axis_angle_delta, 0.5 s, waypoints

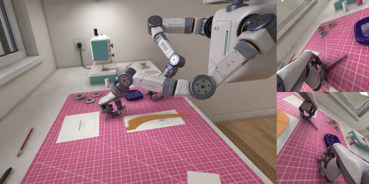R 362 -91 1, 1 3 -100, 94 -35 0, 0, tips 18 35 106, 19 56 108, 6 45 63, -10 42 56, -22 42 51. L 583 22 0, 0 0 -100, -81 59 0, 0, tips 18 -35 106, 19 -52 108, 7 -44 63, -10 -42 56, -22 -42 51. Camera 550 739 391, -11 -92 -37, -99 14 -6

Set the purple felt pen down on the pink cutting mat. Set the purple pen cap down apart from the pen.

right position: 0.0 0.0 0.0; gripper: 0.8; thumb: 0.0 -0.6 0.0; index: 0.0 0.7 0.0; middle: 0.0 0.0 0.1; ring: 0.0 -0.1 0.0; little: 0.0 0.0 0.0
left position: 0.0 0.0 -0.1; rotation: 0.62 -0.70 0.35 0.1; gripper: 0.6; thumb: 0.0 0.6 0.0; index: 0.0 -0.7 0.0; middle: 0.0 0.0 0.1; ring: 0.0 0.1 0.0; little: 0.1 0.0 0.0
